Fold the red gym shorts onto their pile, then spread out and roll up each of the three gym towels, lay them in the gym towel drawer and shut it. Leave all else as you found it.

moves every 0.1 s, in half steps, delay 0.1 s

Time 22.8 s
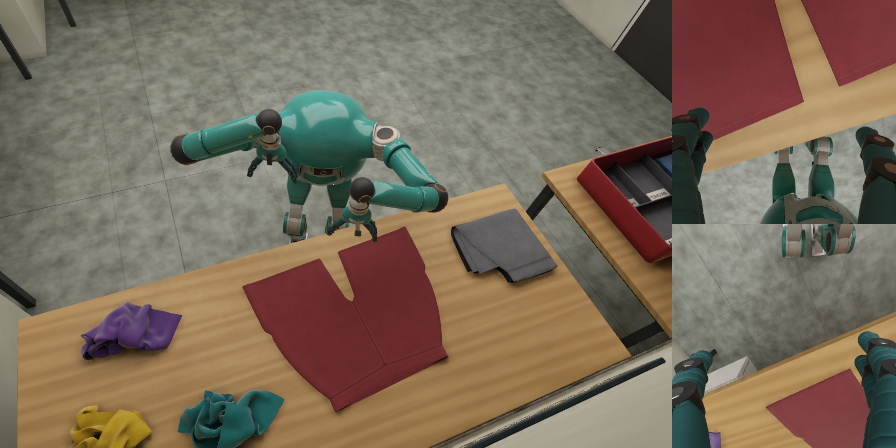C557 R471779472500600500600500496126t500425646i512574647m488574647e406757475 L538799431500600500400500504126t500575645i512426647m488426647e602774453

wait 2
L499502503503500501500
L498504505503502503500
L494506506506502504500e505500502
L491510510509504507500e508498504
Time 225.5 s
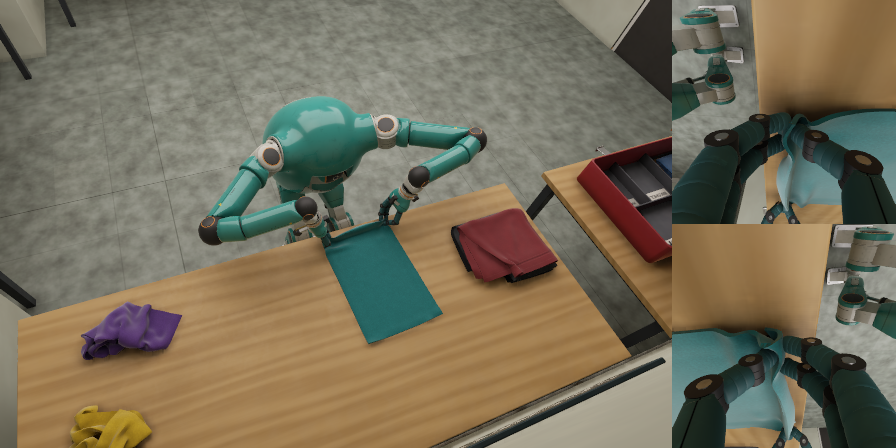C557 R518829446535593515463499593001t500485645i512505647m488502647e426794427 L573829468464593487537501407000t500514645i512498645m488496646e649777525

R497490497513500470500t500515494i500490495m500488494 L506492498487498530500
R497492497512502468500 L504492499488498532500t500485494
R496494495514502467500 L504492499489498534500
R497494497514500469500i500489495e450490544 L506494498489498534500
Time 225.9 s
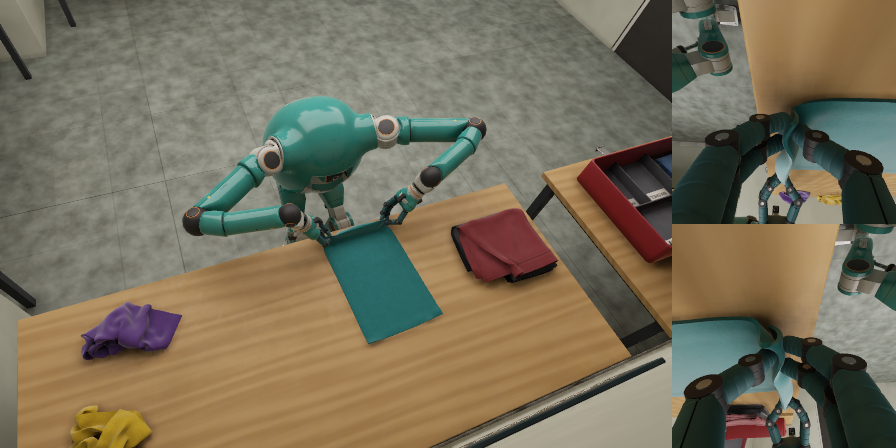C557 R518826445555581522463500593002t500485646i512505647m488502647e413794435 L574827467445581479537501407001t500515646i512498646m488495647e651777538

R499494496514502469500t500517493i500488494m500486493 L506494498488498532500t500482492i500511495m500513494
R498496494514502469500 L506494498488498532500t500484493i500510495m500512494
R498496494514502469500t500519491i500486493m500484491 L506496498489498534500t500481491i500512494m500515493
R498494494515502471500t500516493i500488495m500486493 L506496498490498531500t500478489i500514492m500517491
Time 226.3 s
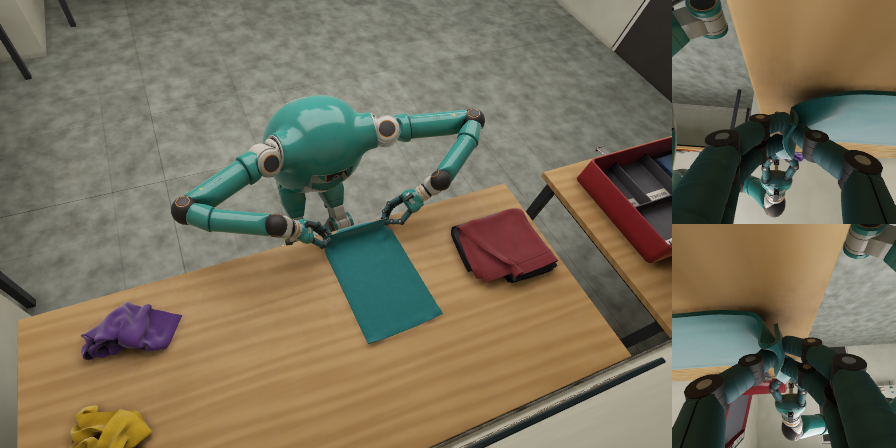C557 R518825445572563529464498593002t500485646i512505647m488503648e403794444 L574825466427563472538503408001t500514646i512498646m488495647e651776548

R498498494521508482500t500519491i500486493m500484491e481512519 L505496496503492525500t500476487i500516491m500519490
R499500496526512497500t500522489i500484492m500481490 L503498497518488519500t500473485i500518489m500521488
R501500497529514504500t500525487i500482490m500479488 L504500499524486519500t500471483i500520488m500523487
R501500497530514506500t500527485i500480489m500477486 L504500499526486518500
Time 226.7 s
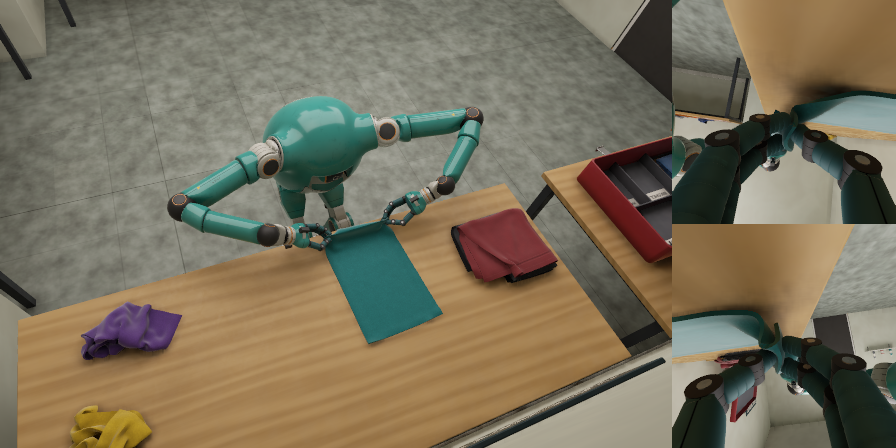C557 R518824444581548533469489594001t500485646i512505646m488503648e399796448 L575824465418548468542512410000t500513645i512498646m488495647e651777551

R499502496530516506500t500530483i500478488m500475485 L502502499527486516500
R499500496532516506500i500479488 L501502497527486516500
R499500496532514506500 L501500497525486516500t500472484
R501502496532514507500e498496501 L504500499525486516500
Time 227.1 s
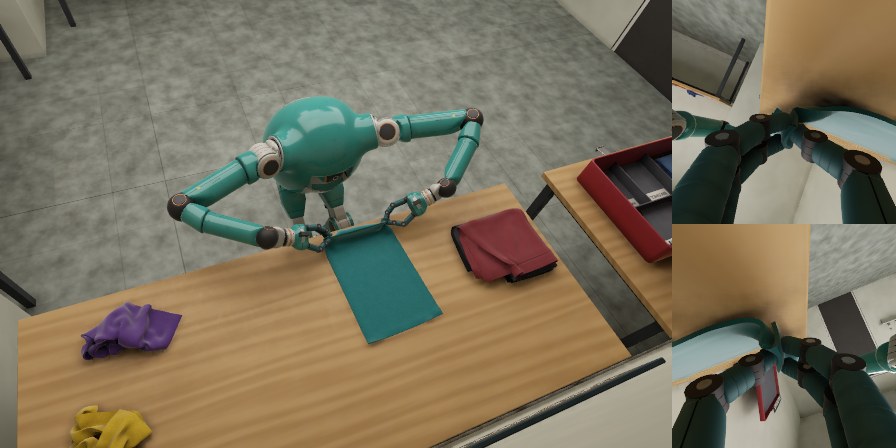C557 R519823443583544534480467592001t500485645i512504646m488503648e399797449 L575824465416544468549534420000t500513645i512498645m488495647e651778550

R499502498531514508500 L504500499528486518500e502512506
R499500498530514506500 L504502499528486518500
R499500498532516506500 L502502499527486516500
R499500496532516506500e498508505 L504500499527486516500
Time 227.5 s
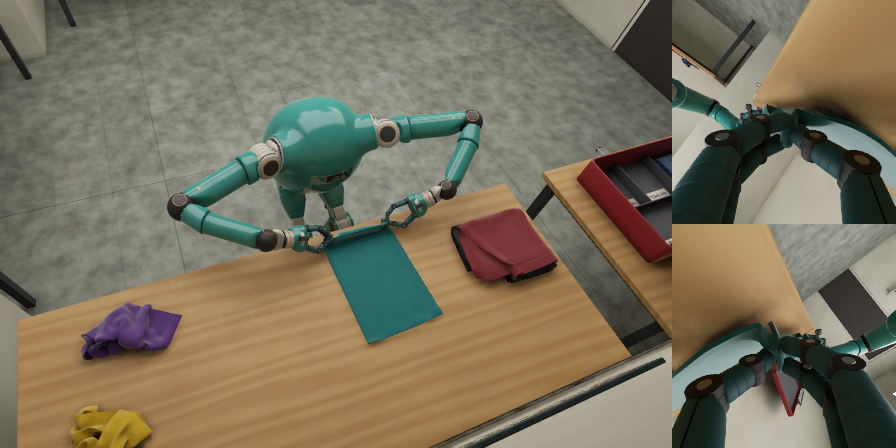C557 R519824443585540535491446584001t500485645i512504645m488503648e399797449 L575824464414539467551555434000t500513645i512499645m488495647e652781550

R499502496531514508500e496520506 L504500499527486516500
R499502496531512510500 L504502499528486513500e502516506
R499502496532512512500e502514499 L504502499530486513500
R499502496532514512500e499518503 L504502499533488514500i500519489
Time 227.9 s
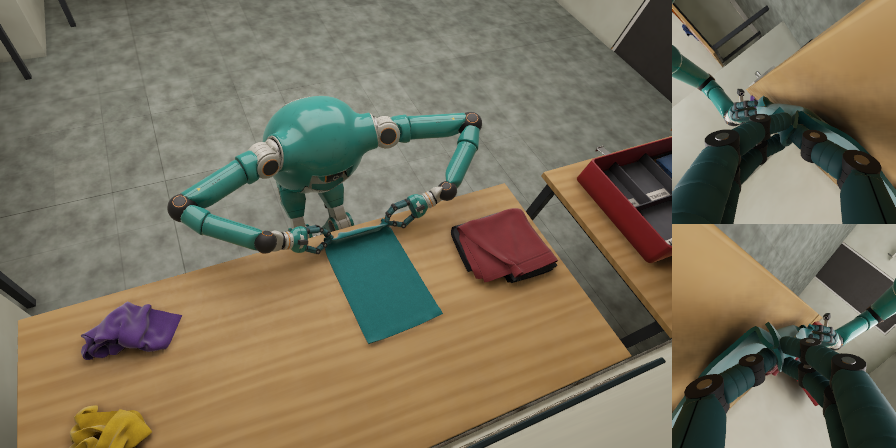C557 R519823442587536534502428570001t500485645i512503645m488504648e399799449 L576824464413536466550572451000t500512645i512499645m488495647e652784551

R499500496532514512500 L504500499530488513500
R497502497532512512500e502500499 L504500499530488513500
R499502496532512512500e502506499 L504502501531486514500
R499500496532514512500 L504502499531486514500
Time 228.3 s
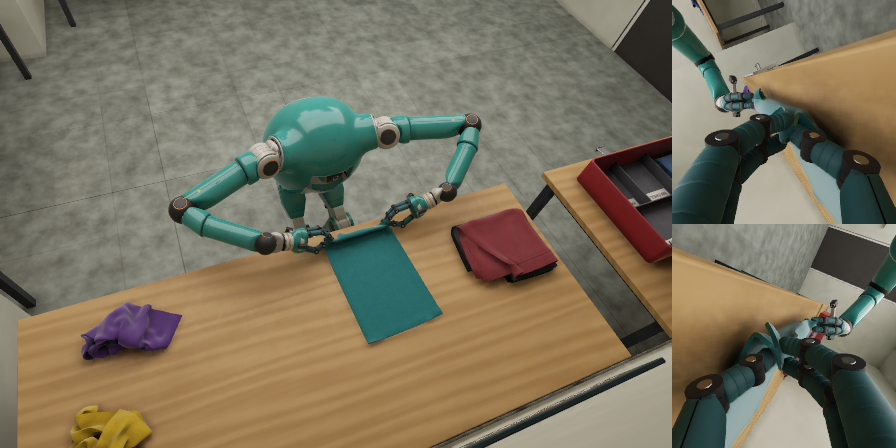C557 R520824441587535535514415551001t500486645i512503645m488504649e399801449 L576824463413535466545585474000t500512645i512499645m488496647e652785551

R498500494532514512500e497504503 L504502499532488512500
R496502495530512513500e499508503 L506500498530488513500e501508502
R497502497532512512500 L504502501530488513500i500520489m500514491
R499502498532514512500e502500499 L502502499530488513500m500510494
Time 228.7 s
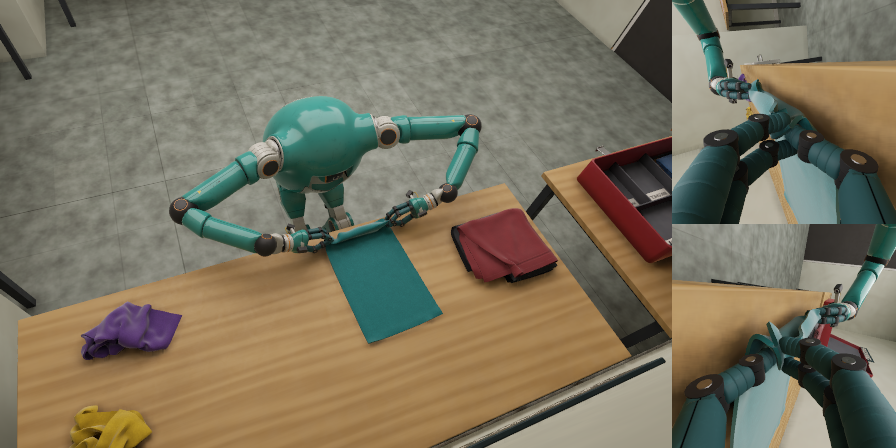C557 R520824440587534535525407528001t500485645i512503645m488504648e399803449 L576825463413534465537593498000t500509644i512498645m488508641e652786551

R501500497532514512500e502504499 L501500497533488514500i500521488
R501500497533512514500 L501500497533488514500
R499500496533512514500e500502500 L502498499533488514500
R499500496533514514500 L502498499533488514500
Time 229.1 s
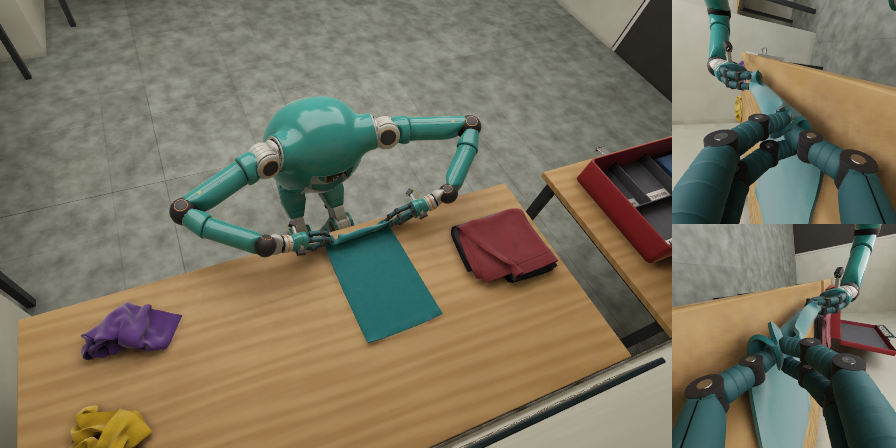C557 R520824440588533534535406503001t500485645i512503645m488504648e399803449 L576825462413534465527594523000t500509644i512497646m488508641e652787550

R499500498533514514500 L501500497533488514500
R499500498533512514500 L501502497532488512500
R501502497533512514500e503500497 L502500499534488511500
R501500497533512514500e500512500 L502500499534488513500
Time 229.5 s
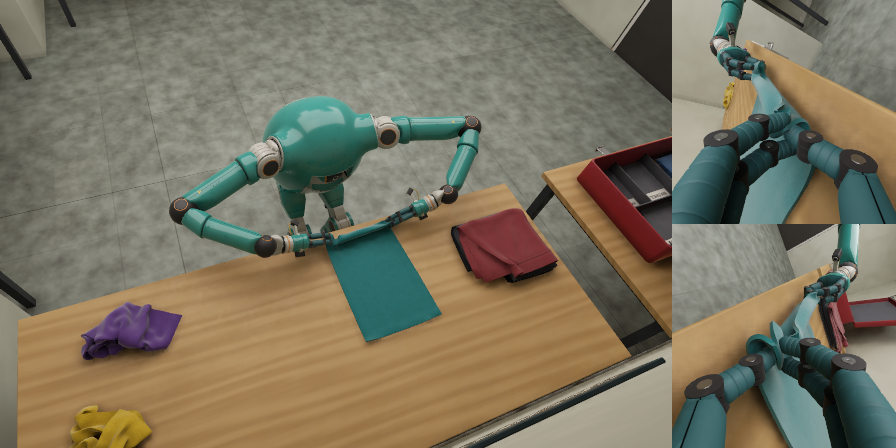C557 R520824439588533534542412477001t500485645i512503645m488504648e399802449 L577825462413534465515587547000t500508644i512497646m488507641e652787550

R499500498533512514500 L501500497533488514500e500504500
R499500498533512516500 L501500497533488514500
R499500498533514516500e504500499 L502500499533488514500
R499500498533514514500 L502498499532488512500
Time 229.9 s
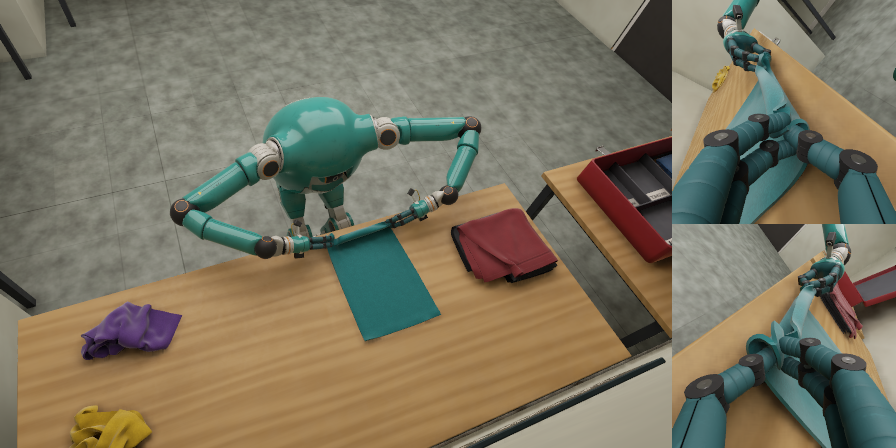C557 R520825438588534534547425453001t500485646i512503645m488504648e400803448 L577825461413534465501574568000t500508644i512497646m488507641e652787549

R499502498533512514500 L501500497532488512500
R499502496533512514500 L501502497534488513500
R499502496533512514500e500502500 L504502499534488513500
R499502496533512514500 L504500499532488512500e501502504
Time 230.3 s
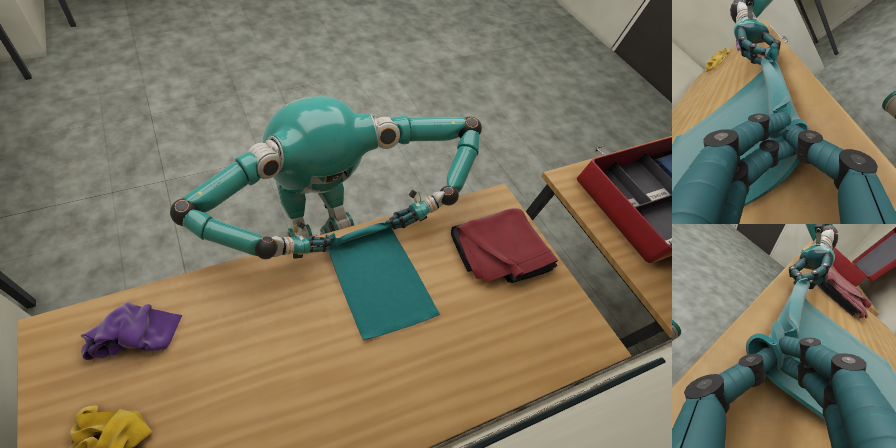C557 R521825438588534534548444432001t500485646i512503645m488503648e400802448 L577825461413534465488555583000t500508643i512498646m488507641e653787549

R499500498535514515500e500500500 L502500499533486514500
R501500497533514516500 L502500499534486513500
R501500497533512514500 L504498499534488513500
R499500496530510513500 L503498497530488513500
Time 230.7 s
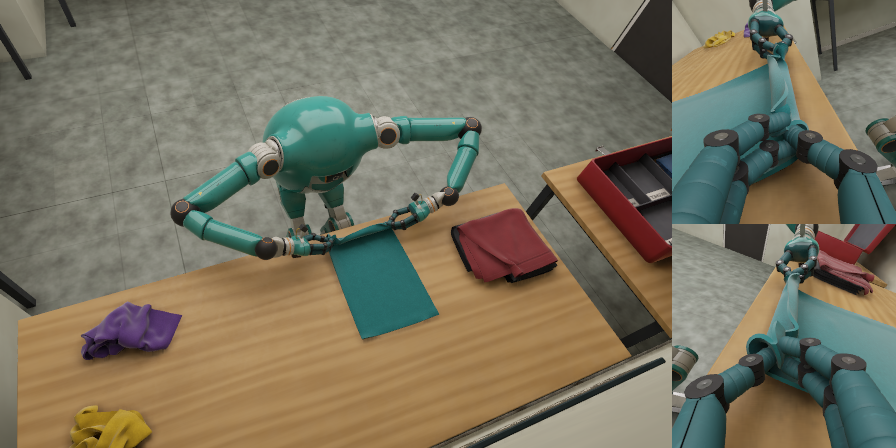C557 R521825437588534534544467417001t500485646i512503645m488503648e400803448 L577825460413534465476531592000t500508643i512498646m488507641e653787548

R497500499519506510500t500529483 L502500499519492506500
R498500501 L501500502507498502500
R499500503503500501500
hold
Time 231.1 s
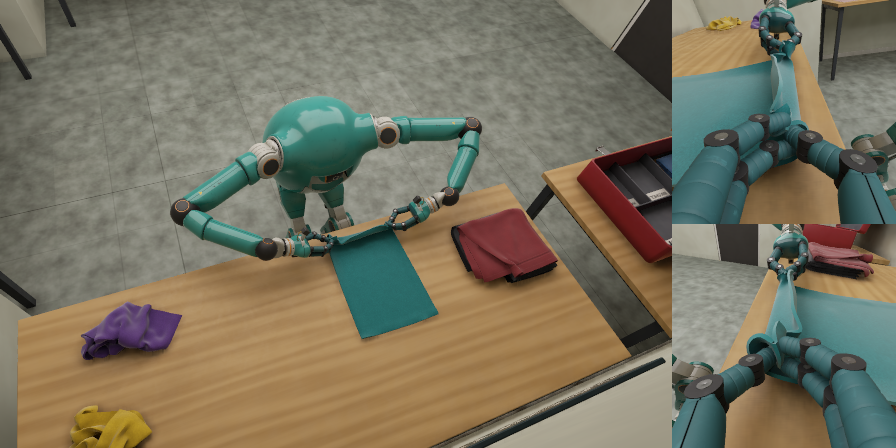C557 R521825437588534534541482411001t500485646i512503645m488503648e401801447 L577825460413534465469516594000t500508643i512498645m488507641e653787548

R498500501
R498500501501500502500 L502500499502500499500
R500500500513504506500e502506499 L502500499514494503500e499510503
R502500499526510512500e502512499 L501500497527490509500
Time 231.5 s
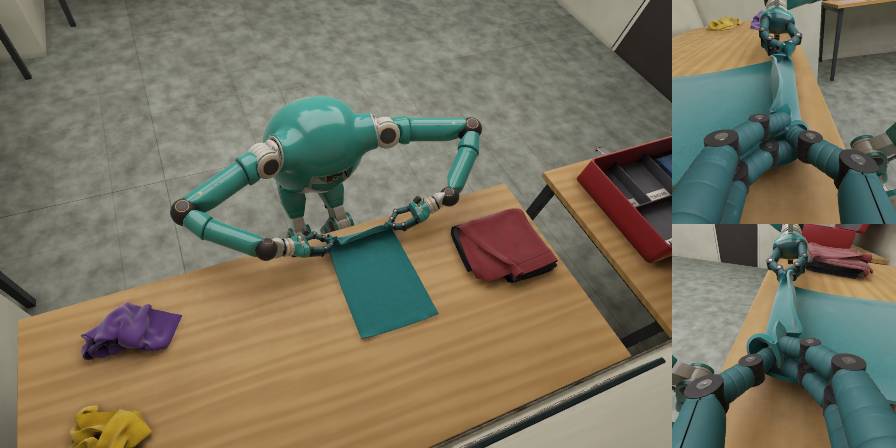C557 R521825437588534534541484410001t500485646i512503645m488503648e401802447 L577825460413534465468515594000t500508643i512498645m488507641e653787548

R501502497531512514500 L501500497532488512500
R501502497533512516500 L501498496532488512500e502510499
R501500497533512516500 L501498497533488514500
R501500497533512516500e499490498 L501500497534488513500e500514500
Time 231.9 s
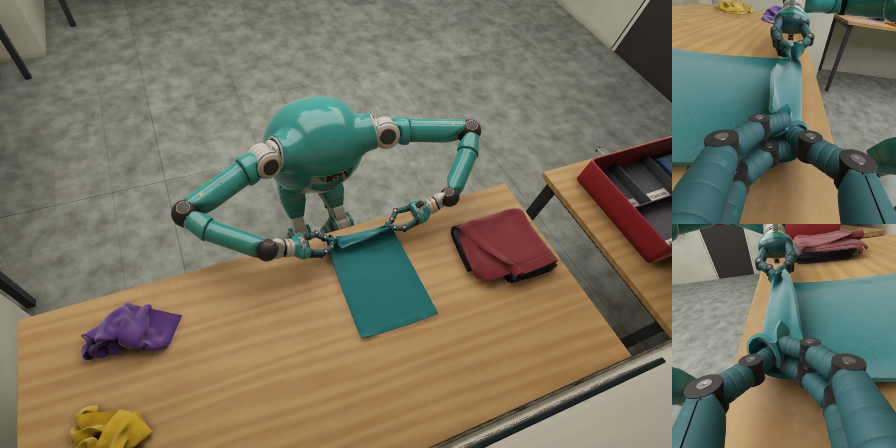C557 R521826436588534534532510406001t500485646i512503645m488503648e401802446 L577825459413534465460490591000t500508643i512498645m488507641e653789548

R501500497533512514500 L501498497534486511500
R500502500533512514500e503500497 L501500497532486512500e498512501
R500502500533512514500 L501502496532488512500
R501500497533512514500 L501500496533488514500e501510496
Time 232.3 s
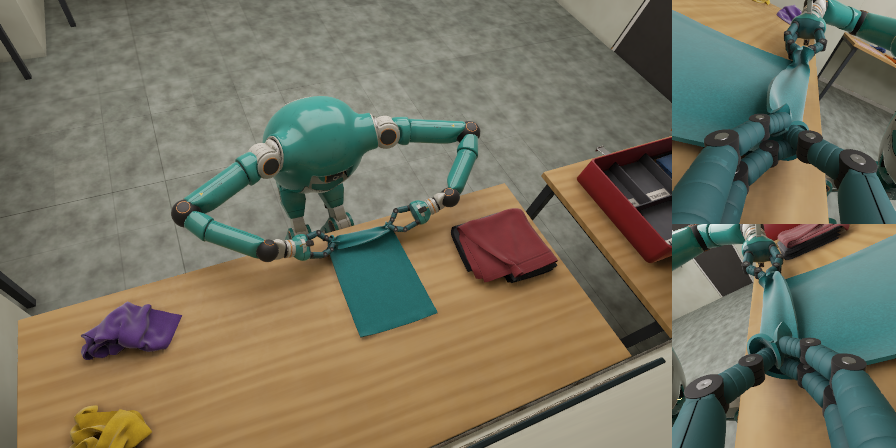C557 R522826436587535534522535409001t500485646i512503645m488502648e402801446 L577825458413534465454464581000t500508643i512498645m488507641e653792548

R501500497533512514500 L503498497532488512500e501512502
R501502497531510514500e503504497 L502500499532488512500t500479488i500519490m500509495
R501500497530510513500 L501500497530488513500t500485492i500515493m500504498e500512500
R501502497530512513500t500527485i500482490m500477486 L501502496530488513500t500490496i500510496m500500501
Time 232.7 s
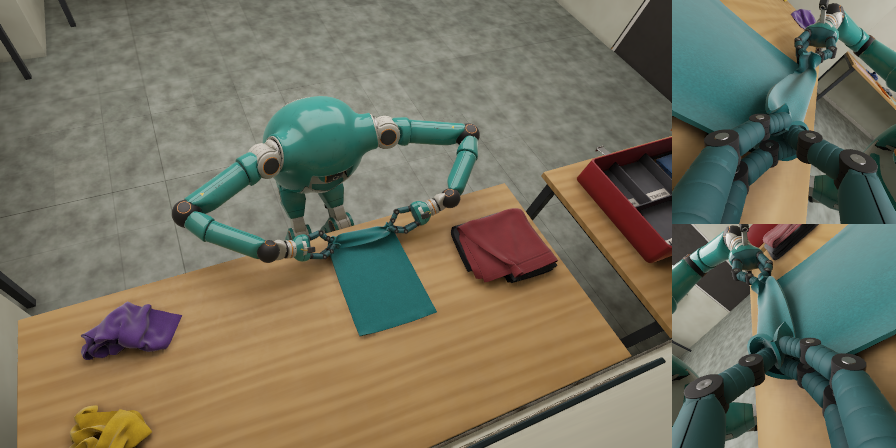C557 R522826435587535535510557418000t500485646i512503645m488502648e402801445 L578825457413535466451442566000t500508643i512498645m488507642e653794547

R501500497530512513500t500522489i500486493m500482490e500498500 L501502497530488513500t500491496i500509496e502510499
R500502500530512513500t500516493i500491496m500487493e500508500 L501500497529488511500e499514503
R501500497530512513500t500515494m500488494 L501500497529488511500t500490495i500510495
R501500497530512513500i500491496 L501500497530488513500m500502499e499512498
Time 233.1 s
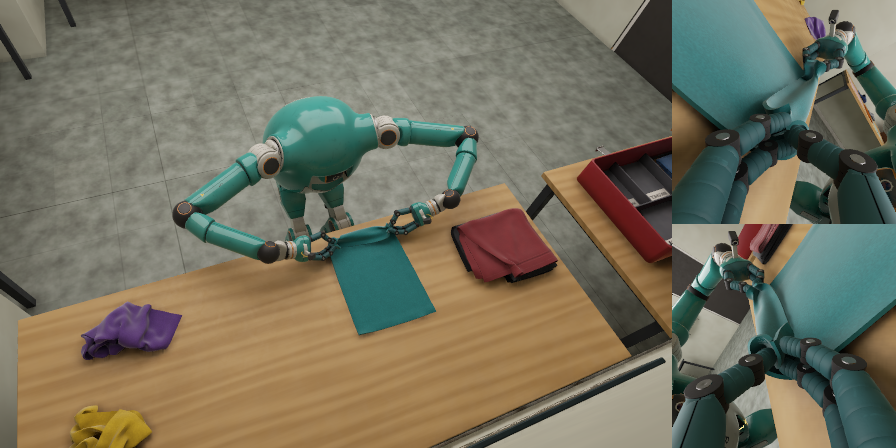C557 R522826435587535535496574433001t500485646i512504646m488502647e403801445 L578825456413535466452425546000t500509644i512498646m488506643e653797547

R501502497530512513500 L501502497530488513500e499514498
R501500497530512513500e502500499 L501502497530488513500e500518500
R501500497530512513500 L499500498529488511500e499510496
R501502497530512513500 L499502498531488510500e499510498
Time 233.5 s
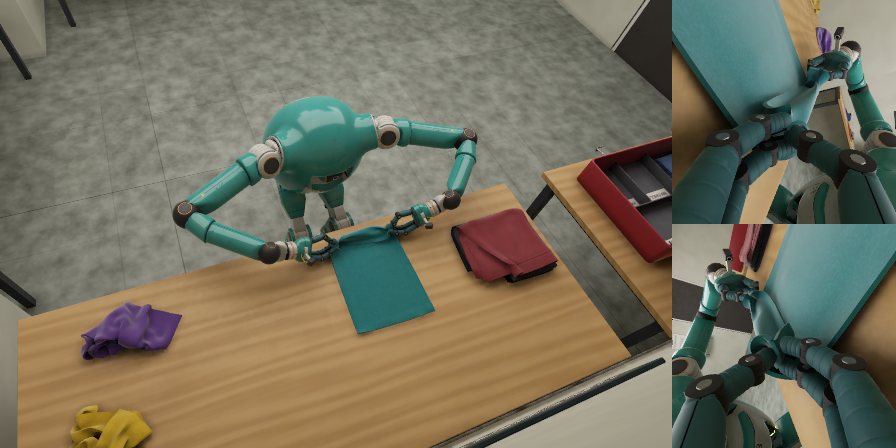C557 R523826435587535535484587453001t500485646i512504646m488502647e403800444 L578825456413534466457413523000t500509644i512498646m488506642e653800547

R501502497529512511500e502500499 L501500497532488512500e500514500
R501500497529512511500e502506499 L501500497530488513500
R501502497530512513500e502510499 L501500496530488513500e499512498
R501500497530512513500 L501500496530488513500e499514496
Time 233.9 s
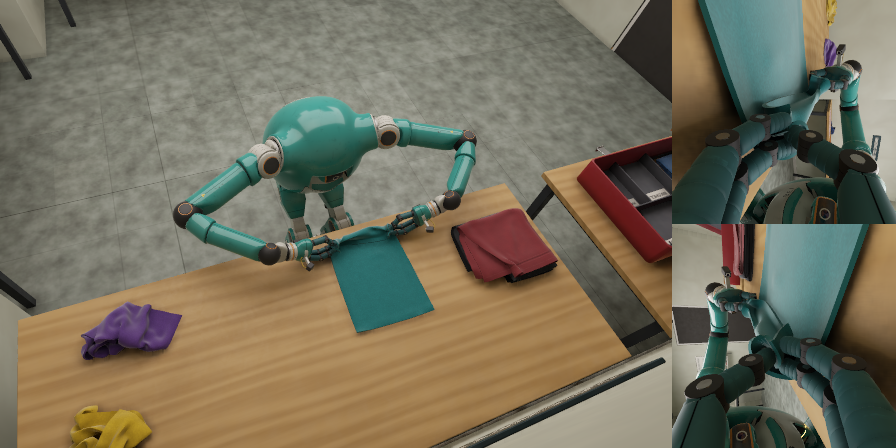C557 R523826434587535535473593475001t500485646i512504646m488502647e404801444 L578825455413535466463407499000t500509644i512498646m488506642e653802546

R501500497530512513500 L501502497529488511500
R501500497530512513500 L499502498529488511500
R501500497530512513500e502500499 L499500498530488513500e501500497
R502502499530512513500 L501502497530488513500e499510496
